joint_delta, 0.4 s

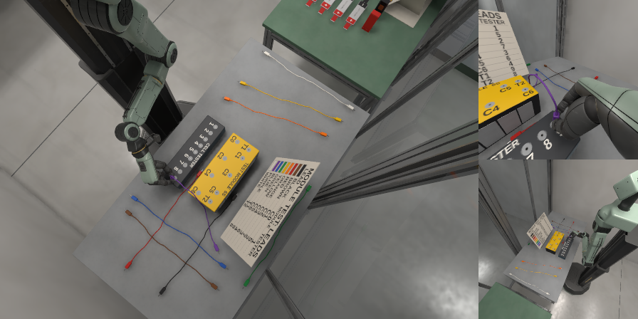R joints 68 -24 119 37 -65 -9, 342 -223 89, 44 30 -85, 56 -83 0, 0, tips 17 45 147, 22 70 150, 8 55 75, -14 51 67. Torso joints 803. Base. Camera 682 -191 1289, -14 17 -98, 76 65 0

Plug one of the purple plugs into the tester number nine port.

R500501509496491507500t504520492i503478491m500500499r500501500 B500500500
